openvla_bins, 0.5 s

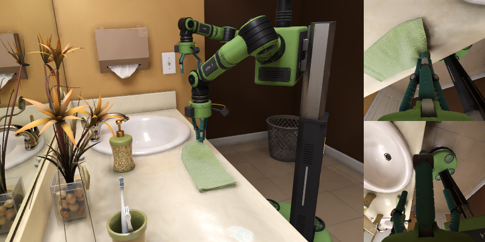R 30 -255 1446, 4 95 32, 49 -29 82, 102. L 72 65 1075, 4 95 31, -15 -31 94, 8. Camera 1272, -4 -95 -32

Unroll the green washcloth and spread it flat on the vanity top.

128 128 128 128 128 128 255 56 135 118 128 121 125 12
